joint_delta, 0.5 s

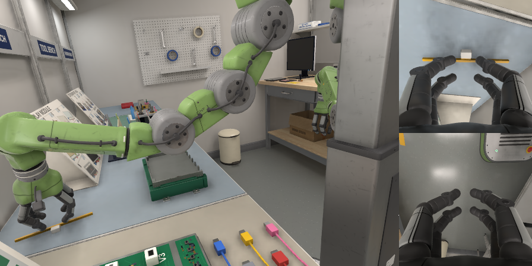R joints 43 -34 43 108 109 160 -24, 267 -372 -20, 0 0 -100, 0 100 0, 15, tips 18 -16 147, 18 16 147, -18 16 147, -18 -16 147. L joints 78 34 18 54 152 129 -31, 270 739 26, 31 -1 -95, 2 100 0, 33, tips 18 24 147, 18 -24 146, -18 -24 146, -18 24 146. Torso joints 687. Base. Camera -372 644 371, 84 -46 -30, -51 -86 -10

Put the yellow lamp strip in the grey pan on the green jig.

R499500499501500500501501t500500500i500500499m500500499r500500499 L500505480490520465510497t500498500i500502500m500502500r500498500 B500500500
